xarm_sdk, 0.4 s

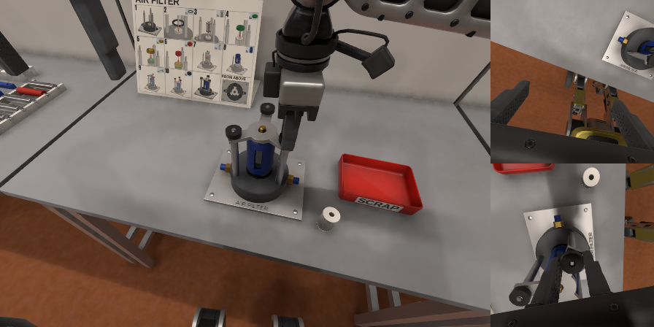R 382 -42 183, -2 -1 -100, -100 5 2, 29. L 331 229 314, 0 0 -100, 0 -100 0, 110. Base. Head 5 50. Camera 117 7 420, 64 6 -77, 9 -100 0
right.set_servo_cartesian([381.9, -42.4, 182.8, 179.0, -0.9, -92.8])
right.set_gripper_position(225)
left.set_servo_cartesian([331.2, 229.5, 314.4, 179.9, 0.0, 0.0])
left.set_gripper_position(850)
base.move(0.0, 0.0, 0.0)
head.move(4.9, 50.0)

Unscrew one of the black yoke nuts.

right.set_servo_cartesian([381.9, -42.4, 182.7, 178.6, -0.3, -55.7])
right.set_gripper_position(196)
left.set_servo_cartesian([331.3, 229.4, 314.3, 179.9, 0.0, 0.0])
head.move(4.9, 49.9)
